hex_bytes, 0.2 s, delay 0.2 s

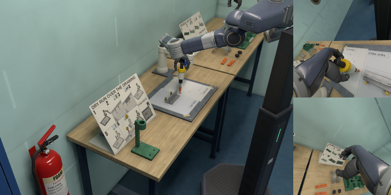R 604 657 2115, -21 94 27, -56 -34 75, 41, tips 15 19 124, 23 74 125, 6 75 125, -10 40 66, -22 39 59. L 227 957 1768, -1 100 -1, -97 -1 -25, 57, tips 15 -11 124, 24 -83 125, 6 -83 125, -10 -41 61, -22 -40 56. Base. Camera 1161, 0 56 83, 100 0 0

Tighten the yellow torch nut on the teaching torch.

80080080080080080093E8008008008008008008008008008008008008008008008008088038057FC40865F80080080080080080080080080080080280F7F97FE810800800800
